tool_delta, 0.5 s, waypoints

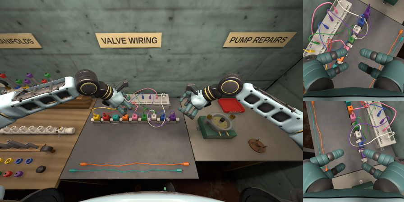R 144 402 306, -57 81 16, 26 0 97, 37, tips 19 -27 111, 19 27 111, -19 27 111, -19 -27 111. L -117 402 323, 43 86 25, 50 0 -87, 22, tips 19 19 109, 19 -19 109, -19 -19 109, -19 19 109. Base. Head 0 49. Camera 649, 0 75 66, 100 0 0

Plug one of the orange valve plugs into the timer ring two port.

R504499502500500500501t500500501i500501500m500501499r500500500 L496498498500500500501t500500500i500500500m500500500r500500500 B501601501
